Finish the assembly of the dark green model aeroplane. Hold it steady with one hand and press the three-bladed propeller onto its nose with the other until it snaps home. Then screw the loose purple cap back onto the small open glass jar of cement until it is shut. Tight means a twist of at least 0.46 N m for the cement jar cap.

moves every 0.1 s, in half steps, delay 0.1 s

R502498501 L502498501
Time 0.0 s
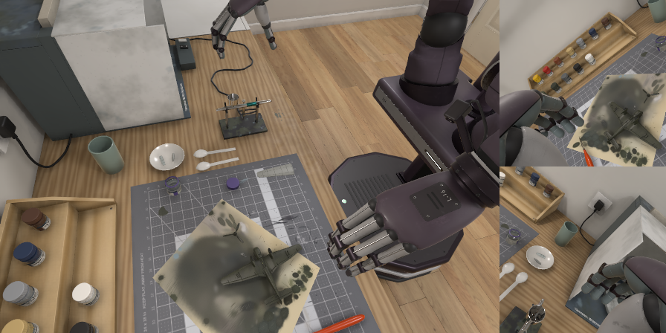C553 R502601414500600500403500475114t515476637i521609641m504609641r487610636l472611618e613523447 L550604292500600500597500525114t515524637i521391641m504391640r487390636l472389618e661524326

hold
Li501500500r500512501l500503502
Li502500500m501500500r501549491l498528508
Li502500500m502500500r502571464l501567494
Li502500500r504560438l505575460
Lr502528451l507546439
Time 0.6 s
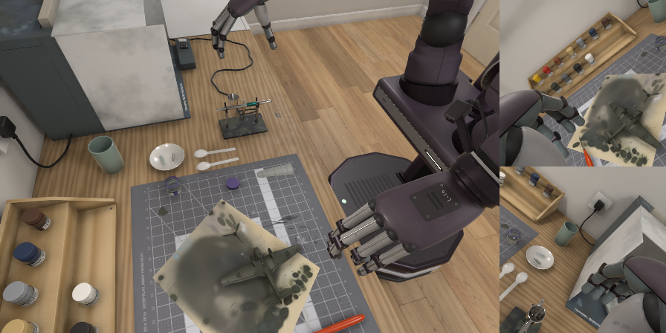C553 R502601414500600500403500475114t515476637i521609641m504609641r487610636l472611618e613523447 L550604292500600500597500525114t515525637i523391641m505391641r489440625l470423626e661524326

Ll504512454
Lr501501492l502497480
Lt500499500i500501500m500501500r500500494l501498494
L496504502t500489502i500512500m500512500
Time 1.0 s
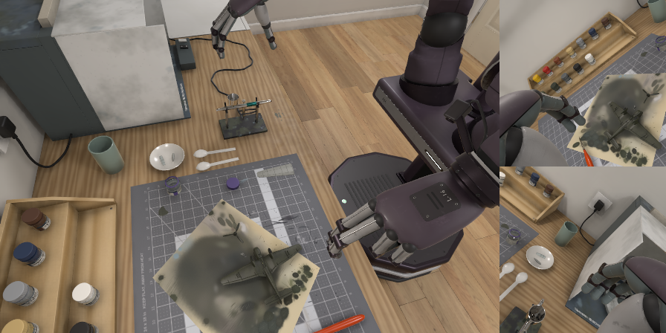C553 R502601414500600500403500475114t515476637i521609641m504609641r487610636l472611618e613523447 L550604292500600500597500525114t515525637i524391641m506391640r491469575l477469565e661524326

L487512501498498499500t500487502r500499498l500500499
L471530500497494501500t500485502i500511500m500512500
L453548497496492499500i500511500m500512500
L433570495494488498500i500512500m500512500
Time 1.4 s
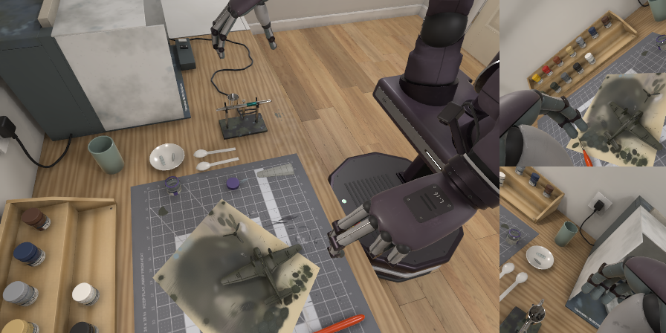C553 R502601414500600500403500475114t515476637i521609641m504609641r487610636l472611618e613523447 L549605292500600500597500526098t515515639i524402641m506402640r491468570l478468562e659525326

L417588494492486497500i500512500m500512500
L404598495489484498500t500496498i500512500m500512500
L400604494489484498500t500491499i500512500m500512500
L400602494489484498500t500489500i500512500m500512500
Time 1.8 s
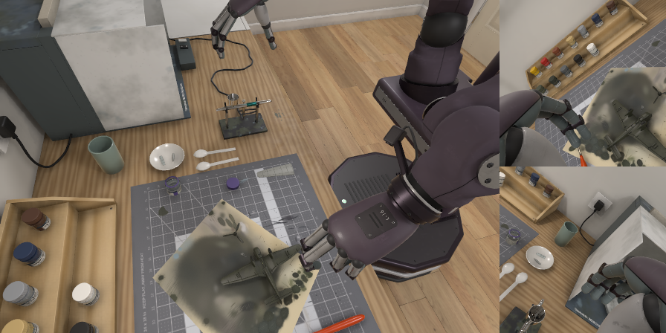C553 R502601414500600500403500475114t515476637i521609641m504609641r487610636l472611618e613523447 L537618291503600497594499533073t515506640i524418641m506418641r491468570l478468562e644529324

L404598495491484499500t500489500i500513500m500512500
L419584495491486499500t500490500i500511500m500511500
L435566496493490500500t500491500i500506500m500505500
L455544496494492501500t500492500i500503500m500504500
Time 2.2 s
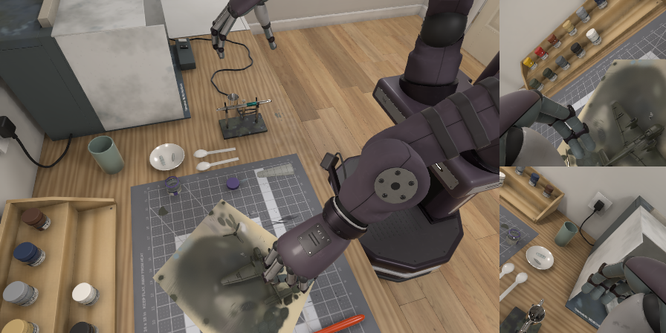C553 R502601414500600500403500475114t515476637i521609641m504609641r487610636l472611618e613523447 L522634290505600492591498541043t515492640i524434641m506434641r491468570l478468562e625537327

L472526498496496502500t500492500
Lt500492500
Lt500493498i499505498m500505498r500500498l500500499
Lt500497500i500501500m501500500r500500499l500500501
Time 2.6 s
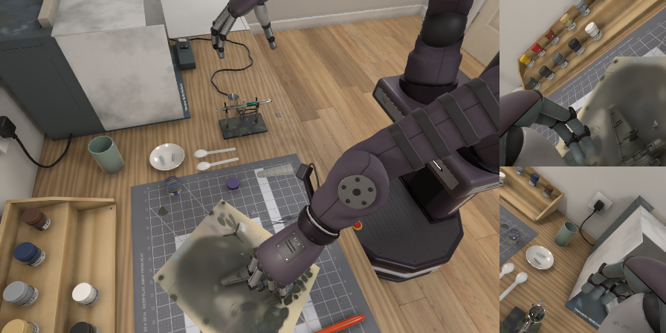C553 R502601414500600500403500475114t515476637i521609641m504609641r487610636l472611618e613523447 L516640289505599490590499544030t515482640i524437641m506438641r491468570l478468562e617541329

Li500499500r500500501l500500501
Lm500497501r500500501l500500501
Li500499500
hold
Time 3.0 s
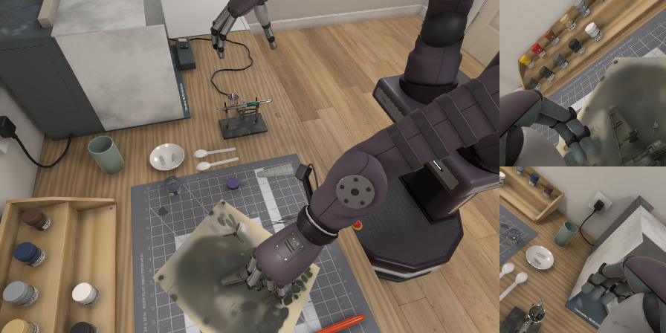C553 R502601414500600500403500475114t515476637i521609641m504609641r487610636l472611618e613523447 L516640289505599490590500544027t515479640i524437640m506438641r491468570l478468563e617541329

hold
hold
L504496501
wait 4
Rm500498500
Ri498500500m500476498r500488501l500497502
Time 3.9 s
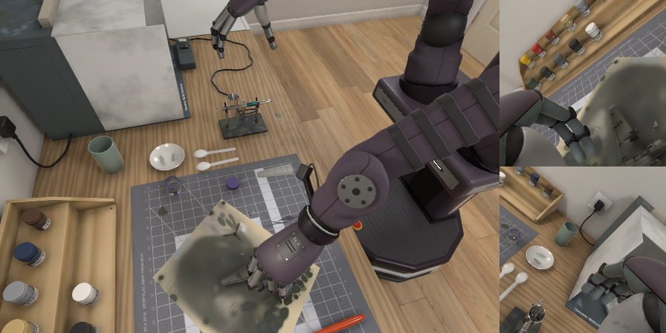C553 R502601414500600500403500475114t515476637i521609641m504609641r487610636l472611618e613523447 L516640289505599490590500544027t515479640i524438640m506437641r491468570l478468563e617541329

Ri496500500m501443479r501451491l498472508
Ri495500500m502434452r502429464l501433494
Ri496500500m502455446r504441438l505425460
Rm502483463r502472451l507454439
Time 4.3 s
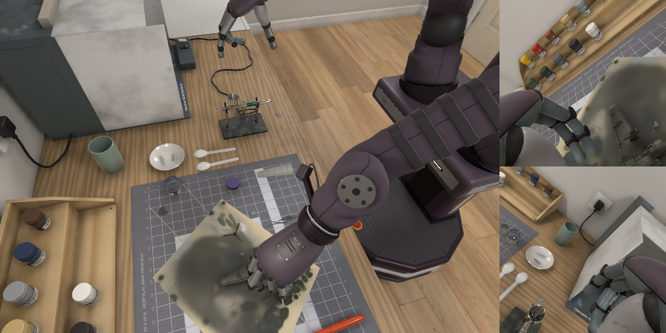C553 R502601414500600500403500475086t515475637i516609641m505543606r489546613l471559621e613523447 L516640289505599490590500544027t515479640i524438640m506437641r491468570l478468563e617541329

Rl504488456
Rm500499495r501499492l502502480
Rt500501500i500499500r500500494l501502494
R502500494500498500500t500511502i500488500 L502502501
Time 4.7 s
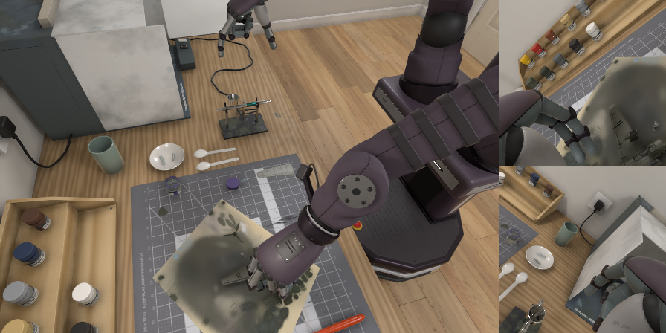C553 R502601414500600500403500475082t515475637i515609641m507535581r491532575l477531566e613523447 L516640289505599490590500544027t515479640i524438640m506437641r491468570l478468563e617541329

R501502481500496500500t500513502i500488500 L500510500500502500500
R498504457500492500500t500515502i500488500 L500524500
R493508432499488502500i500488500 L498536499500504500500
R489512403499484502500i500488499 L500546500500504500500
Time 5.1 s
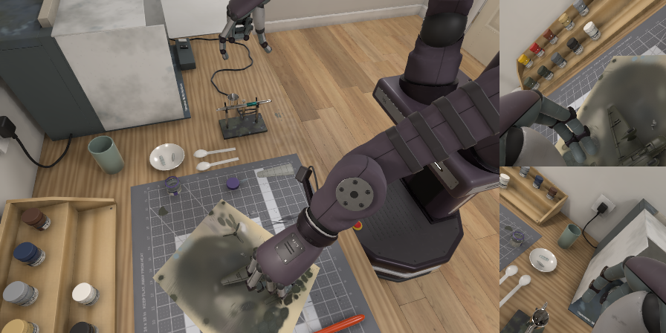C553 R502602412500600500404500473064t515487639i515597641m506535580r491532571l478532563e612524446 L516641289505599490590500543027t515479640i524438640m506437641r491468570l478468563e616542329

R486516382499480502500i500488494 L500552500500504500500
R486518364499476502500t500504497i500488486 L500550500
R485520356499476502500t500508496i500488484 L500542500
R485520359499476502500t500512490i500489489 L502530501
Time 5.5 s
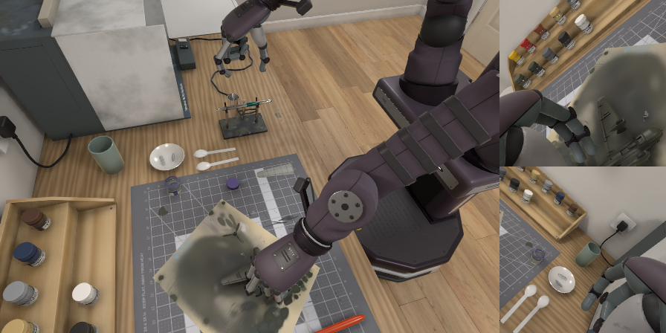C553 R499604392500600500408500462045t515496639i515577630m506535580r491532571l478532563e607527439 L515650289505599490591500542027t515479640i524438640m506437641r491468570l478468563e612544331

R485518366499478502500t500511485i500489495 L502518501
R487514384499480502500t499511486i500490499 L502510501
R490512408499484502500t499512491i500495500
R494508438497488501500t500511496i501495500
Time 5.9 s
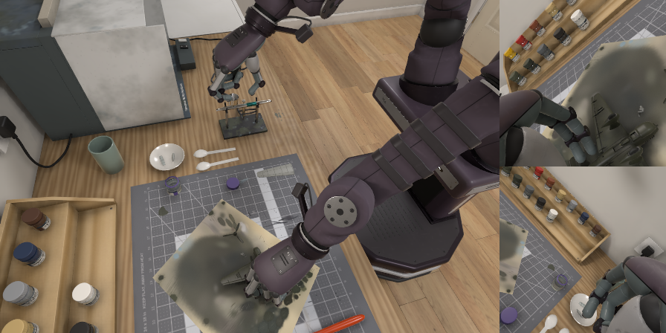C553 R496607372499600500413499451023t515511623i515564623m506535580r491532571l478532563e600533428 L515653289505599490591500542027t515479640i524438640m506437641r491468570l478468563e610546333

R498504464t501508499i500499500
Rt501500500i500497499m500500499r500500499l500500499
Rt500500501i500499500m500500501l500499500
Rt500501500m500500501
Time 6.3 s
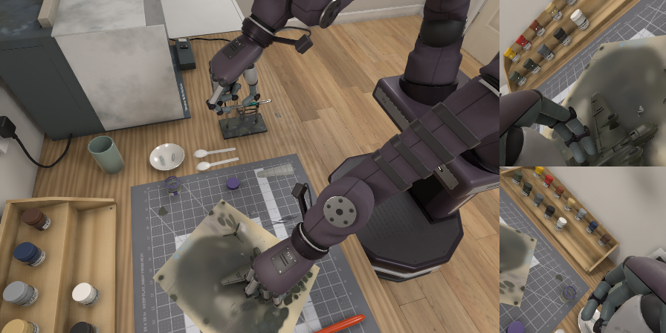C553 R496608365499600499415499448014t516519622i516561622m506535579r491532570l478532562e597537425 L515653289505599490591500542027t515479640i524438640m506437641r491468570l478468563e610546333

Rt500504500m500500501
Rt500502499i500498499
R502498501t500505499i501494498m500500497r500501498l500501498
Rt500501499i500498499m500500499r500501500l500501500
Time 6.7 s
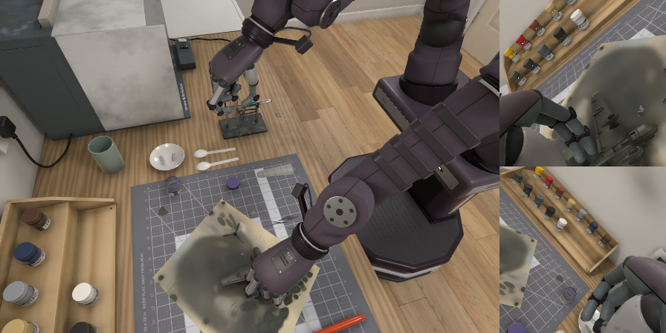C553 R496608365499600499415499448011t516522621i516561622m506535580r491532570l478531563e597537425 L515653289505599490591500542027t515479640i524438640m506437641r491468570l478468563e610546333

Rt501505499i501496498m500501498r500501498l500501498
Rt500500501i499503501m500500502r500500502l500500501
R503496502
Rt500498501m500500502
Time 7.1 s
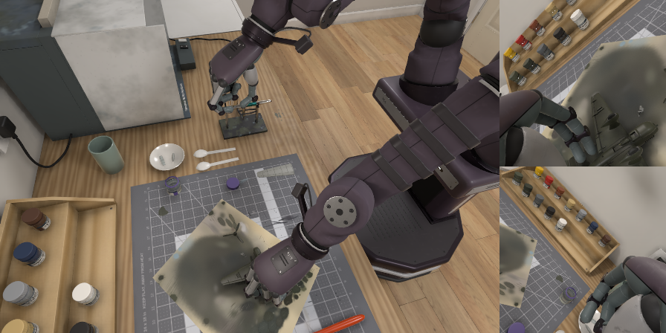C553 R496608365499600499415499448007t516525621i516559622m506535579r491533569l478532562e597537425 L515653289505599490591500542027t515479640i524438640m506437641r491468570l478468563e610546333

hold
hold
Lt500498500i499501500m499501500
Lt500491501i498503501m498504501
Lt500491501
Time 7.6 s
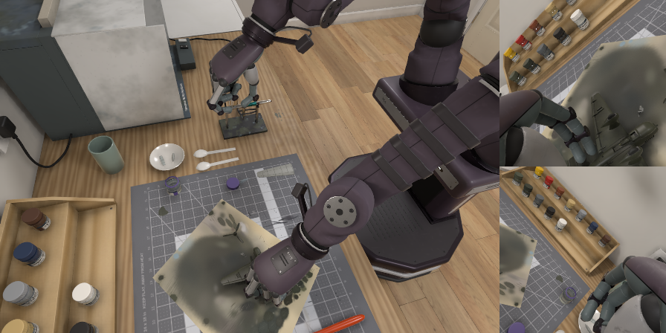C553 R496608365499600499415499448009t516524622i516561623m506535580r491533570l478532563e597536425 L515653289505599490591500542025t515478640i523438641m505438641r491468570l478468563e610546333

Lt501490500i499503501m499504501
Lt501493499i500503500m500504500
Lt501496499i500504500m500505500
Li500504500m500505499
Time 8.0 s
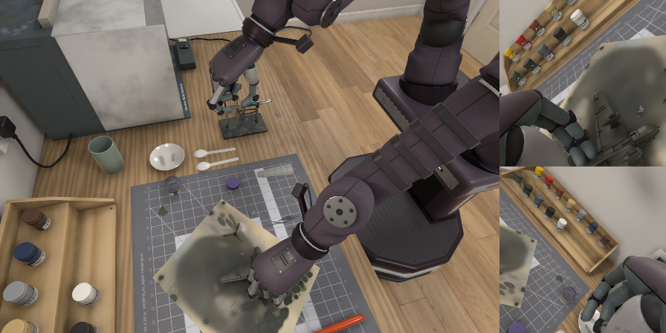C553 R496608365499600499415499448009t516524622i516561623m506535580r491533570l478532563e597536425 L515653289505599490591500542009t516467640i522442642m504443642r491468570l478468563e610546333

Li499504500m500505499
Lt500498499i499505499m500506498
Lt500496499i499505499m500506498
Lt499495499i499506498m500507497
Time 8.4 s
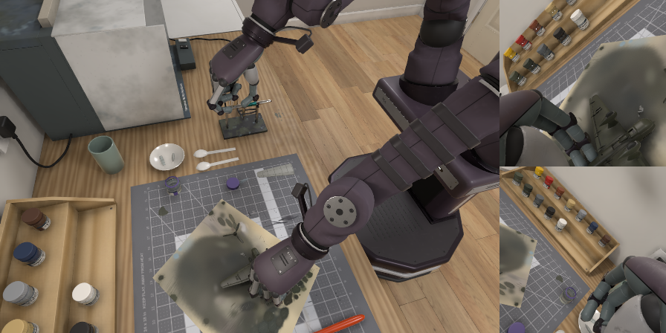C553 R496608365499600499415499448009t516524622i516561623m506535580r491533570l478532563e597536425 L515653289505599490591500542006t517468640i521446642m504448641r491468570l478468563e610546333

Lt499492498i499507497
Lt499491498i500507497
Lt499489498i500507497m500503498
hold
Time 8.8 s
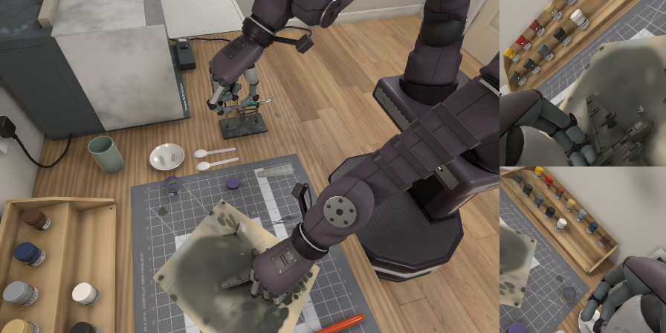C553 R496608365499600499415499448009t516524622i516561623m506535580r491533570l478532563e597536425 L515653289505599490591500542005t516469640i521448641m504450641r491468570l478468563e610546333

hold
L503486502
L503474502
L506456499505502503500
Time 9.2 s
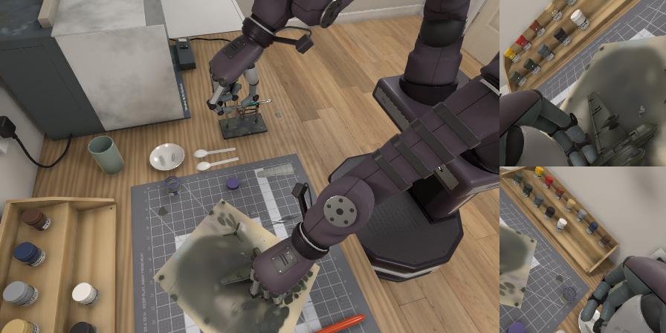C553 R496608365499600499415499448009t516524622i516561623m506535580r491533570l478532563e597536425 L515653289505599490591500541005t515468641i521448641m503449641r491468570l478468563e610546333

L508444498514502505500
R503504492500498500500 L515440496528504509500
R503512478500496500500 L522440493541506514500
R504528455500492500500 L528450490552508519500
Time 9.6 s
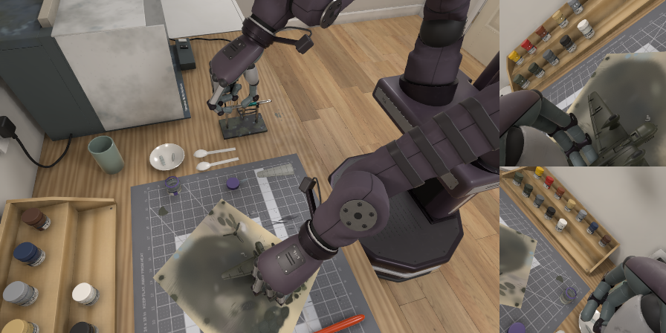C553 R496608364499600499415499447009t516524622i516561623m506535580r491533570l478532563e597537425 L516645289502600499591499540005t515468641i521448641m503449641r491468570l478468563e616544326

R505540436499488502500 L531462490560508522500e585536372
R507554412499484502500 L534472489568510525500e581554374
R506566395499480502500 L533476491571510527500e579574374
R508572382499478502500 L533478491573510528500e579594374
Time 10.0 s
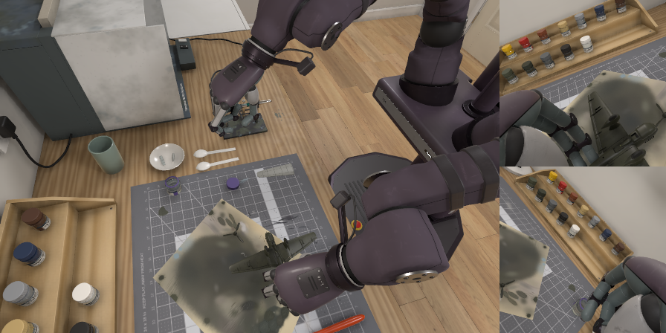C553 R497615354499600499419498442009t516524622i516561623m506535580r491533570l478532563e595541420 L521640289492595530593497536005t515468641i521448641m503449641r491468570l478468563e629547307

R509576378499478502500 L533480491575510529500e574610381
R509576378499478502500 L534480489573510528500e569620392
R508578379499478502500 L532482488571508527500
R504580391499480502500 L528484490564508524500
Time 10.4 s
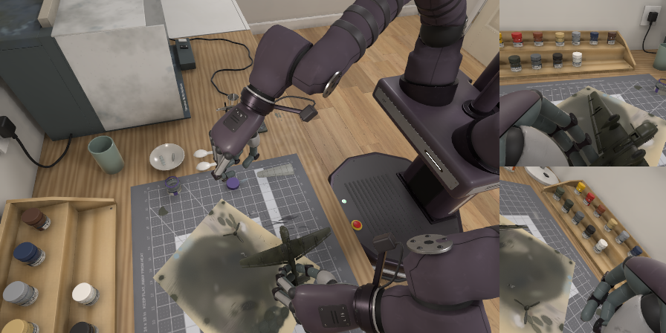C553 R498627334498600499426498432009t516524622i516561623m506535580r491533570l478532563e590552410 L525637289483576563596497529005t515468641i521448641m503449641r491468570l478468563e641561289

R500584408497482501500 L524488493554506520500
R496582432497488501500 L518492495539504514500
R493580454497492501500 L513496499526504508500
R492570473 L507496500514502505500
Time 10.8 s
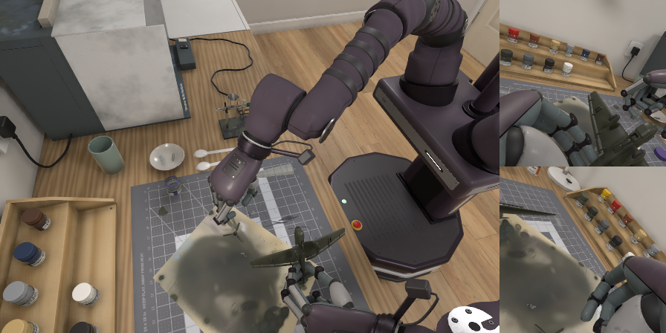C553 R497640320499600499433498426009t516524622i516561623m506535580r491533570l478532563e585568401 L528634289478554581597500526005t515468641i521448641m503449641r491468570l478468563e647576279

R491556484
R495536494
R497520498
hold
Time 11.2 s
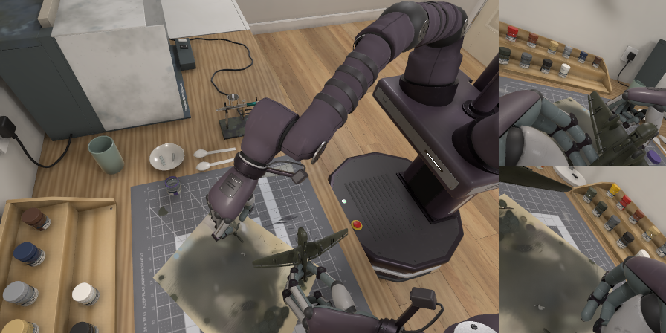C553 R496648317498600498434498425009t516524622i516561623m506535580r491533570l478532563e583577397 L528634289478550584597500526005t515468641i521448641m503449641r491468570l478468563e648580278

hold
hold
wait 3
L501498506
hold
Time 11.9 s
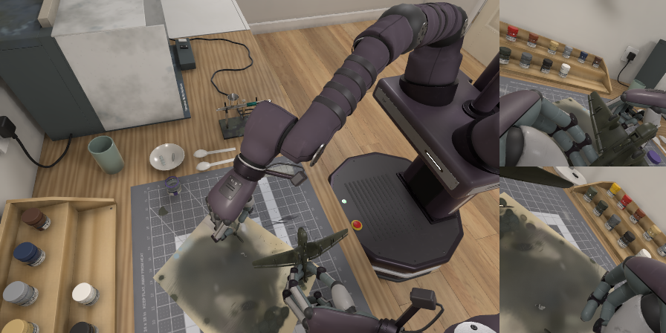C553 R496649317498600498434497425009t516524622i516561623m506535580r491533570l478532563e582579397 L528634289478550584597500526005t515468641i521448641m503449641r491468570l478468563e648580278

hold
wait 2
R502504504
R502510504
R502522504501500498500
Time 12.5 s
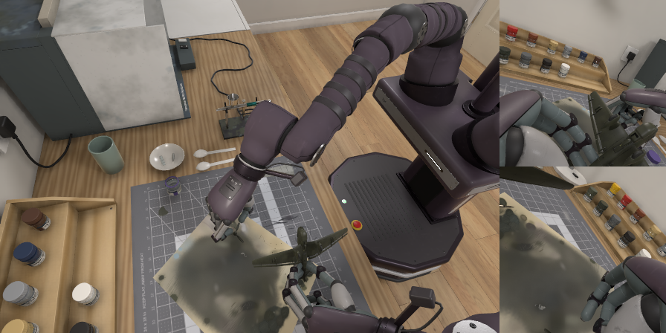C553 R496649317498600498434497425009t516524622i516561623m506535580r491533570l478532563e582579397 L528634289478550584597500526005t515468641i521448641m503449641r491468570l478468563e648580278

R502532504
R502540504
R501542506501500498500
R501538506
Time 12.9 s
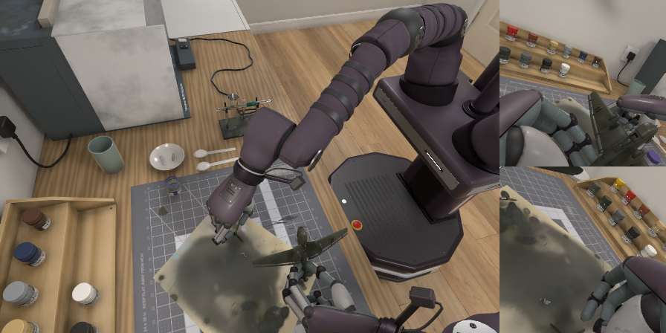C553 R496654317499600499434498425009t516524622i516561623m506535580r491533570l478532563e582581397 L528634289478550584597500526005t515468641i521448641m503449641r491468570l478468563e648580278

R502532504
R502522504
R502512504
hold
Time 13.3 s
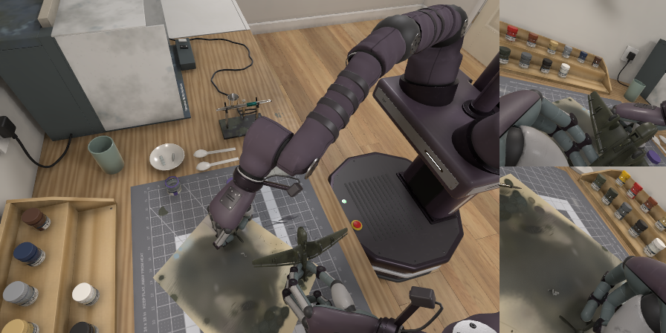C553 R496660317500600499434499425009t516524622i516561623m506535580r491533570l478532563e581584396 L528634289478550584597500526005t515468641i521448641m503449641r491468570l478468563e648580278

hold
hold
hold
Rt501505500i501495500
hold
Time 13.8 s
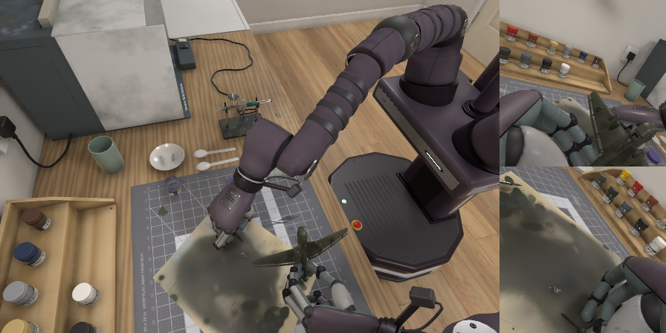C553 R496661317500600499434499425009t516524622i516561623m506535580r491533570l478532563e581584396 L528634289478550584597500526005t515468641i521448641m503449641r491468570l478468563e648580278

hold
Rt500502500i500495500
Ri500495500
Rt500501500i500495500
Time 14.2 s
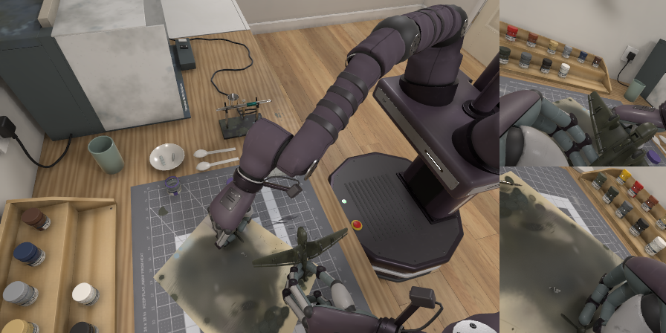C553 R496661317500600499434499425001t517529622i517555623m506535580r491533570l478532563e581584396 L528634289478550584597500526005t515468641i521448641m503449641r491468570l478468563e648580278

Rt500502500i501495500
Rt500503500i500495500
Rt500503500i500495500
Rt500503500i500495500
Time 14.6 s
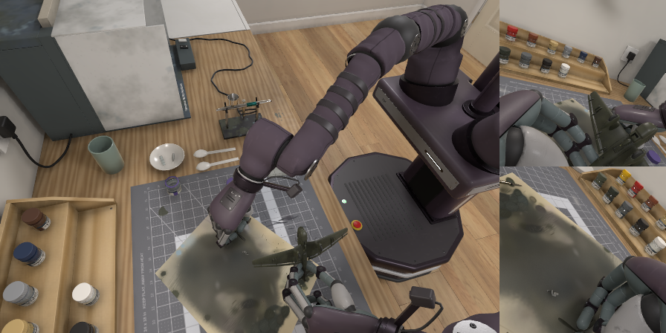C553 R496661317500600499434499425000t517531622i517550623m507535579r491533570l478532563e581584396 L528634289478550584597500526005t515468641i521448641m503449641r491468570l478468563e648580278

Rt500501499i501497499r500500499
Rt500504498i501495497m500500497r500500496l500500497
Ri501494497m500500496
Rt501505498m500500496r500500496l500500497
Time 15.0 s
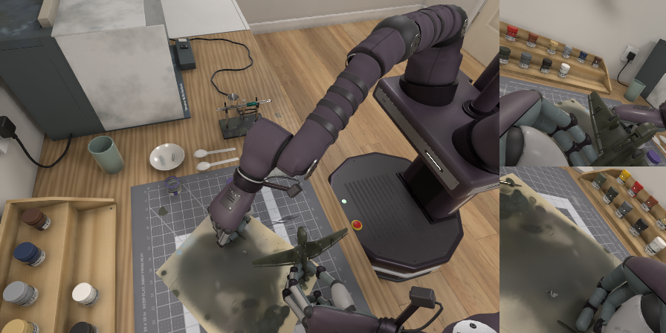C553 R496660317500600499434499425000t516530622i517549623m507535578r491533568l478532561e581584396 L528634289478550584597500526005t515468641i521448641m503449641r491468570l478468563e648580278

R503498502m500500496r500501496l500500497
R503494502m500500496l500501497
R503484502500502500500m500500496r500501497l500501497
R505468503498504499500m500500496r500501497l500501497
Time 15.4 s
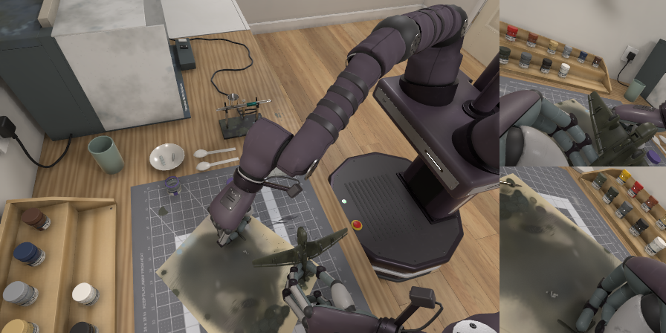C553 R496660317500600499434499425000t517530622i517549624m507535572r491534563l478532557e581584396 L528634289478550584597500526005t515468641i521448641m503449641r491468570l478468563e648580278

R508444506494508498500
R513420509489514495500i501495497m500501498r500501497l499501498
R521396512482520490500
R529376515480526486500m500502499r500501499l499501499
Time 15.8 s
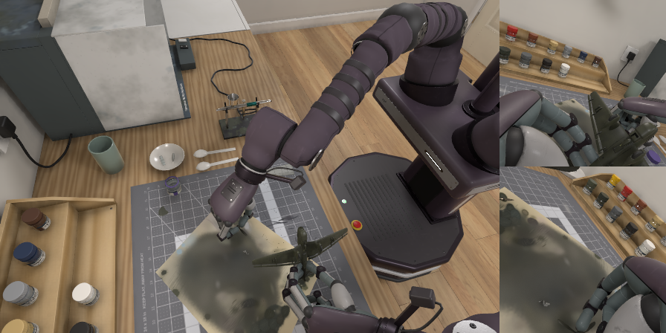C553 R497652318501600496430498429000t517530622i517549624m507535569r491535560l477534554e582578397 L528634289478550584597500526005t515468641i521448641m503449641r491468570l478468563e648580278

R533364515475530483500
R539360514474532482500
R546366510472536481500
R558376503469540479500
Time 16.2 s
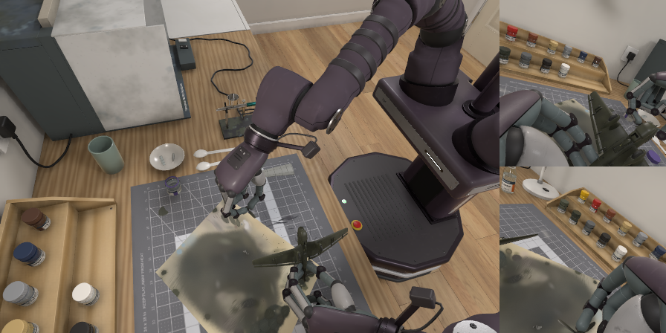C553 R501634319507598484421496439000t517530622i517549624m507537568r491536559l477534554e587562402 L528634289478550584597500526005t515468641i521448641m503449641r491468570l478468563e648580278

R571394495467544477500
R581412485463546477500
R581436473466542479500
R575458462471536482500
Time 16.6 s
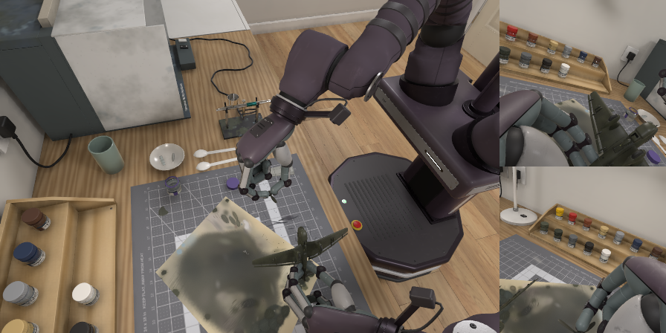C553 R513615316512592462407497462000t517530622i517549624m507537568r491536559l477534553e598548406 L528634289478550584597500525005t515468641i521448641m503449641r491468570l478468563e648580278

R559482456479528485500
R544500453
R529512457
R518512466497504498500
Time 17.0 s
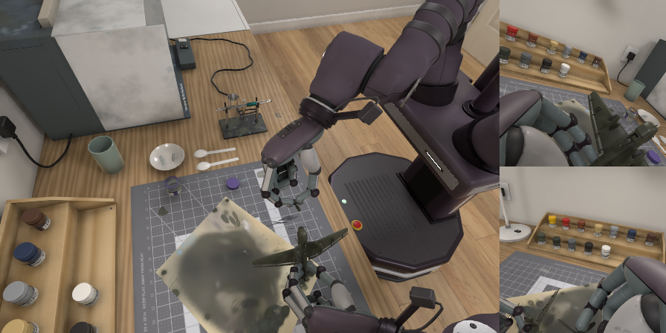C553 R522612308513586450403500476000t517530622i517549624m507537568r491536559l477534553e608543403 L528634289478550584597500526005t515468641i521448641m503449641r491468570l478468563e648580278

R509510480
R505504489
hold
hold
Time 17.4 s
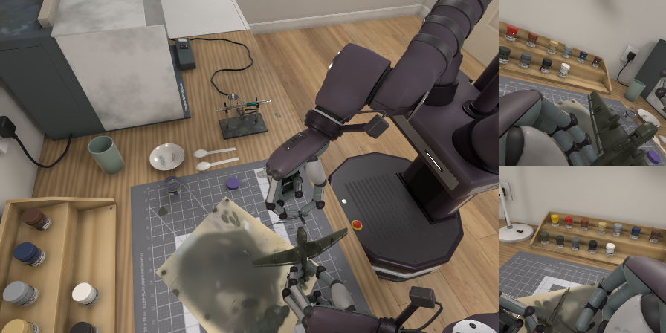C553 R524614305512585449403501478000t517530622i517549624m507537568r491536559l477534553e610545399 L528634289478550584597500526005t515468641i521448641m503449641r491468570l478468563e648580278

hold
hold
R503502499498498503500
R505508493495496507500
R505512489493494510500
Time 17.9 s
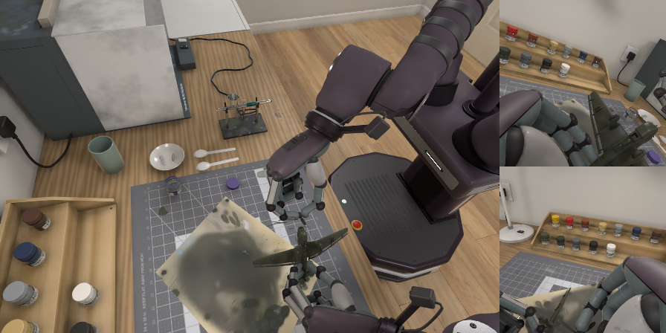C553 R524614304512585449403500477000t517530622i517549624m507537568r491536559l477534553e610546399 L528634289478550584597500526005t515468641i521448641m503449641r491468570l478468563e648580278

R506514487492494512500
R504510491
R503506495
R501500498496498502500
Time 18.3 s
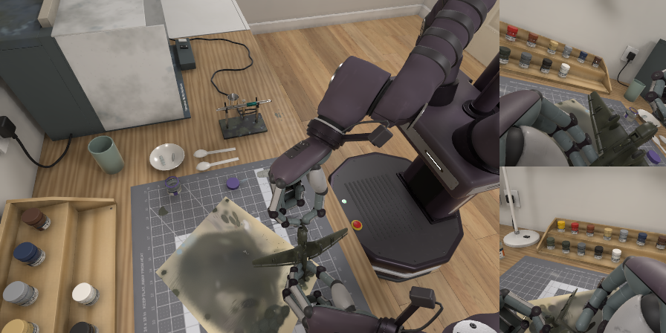C553 R524616302509584446403494474000t517530622i517549624m507537568r491536559l477534553e610546398 L528634289478550584597500526005t515468641i521448641m503449641r491468570l478468563e648580278

hold
R501498503
hold
hold
